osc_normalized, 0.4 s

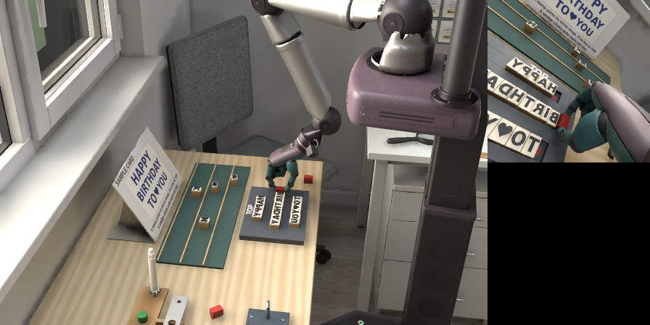R 335 -81 33, 0 0 -100, 99 11 0, 10, tips 16 30 124, 16 64 125, 7 45 63, -10 43 56, -22 42 51. Base. Camera 11 1352 986, 25 -82 -51, -96 -29 0

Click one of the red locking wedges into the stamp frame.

[0.002, 0.004, -0.038, 0.000, 0.000, 0.000, 1.00, 0.000, 0.000, 0.000, 0.000, 0.000, 0.000, 0.000, 0.000, 0.000, 0.000, 0.000, 0.000, 0.000, 0.000, 0.000, 0.000, 0.000, 0.000]
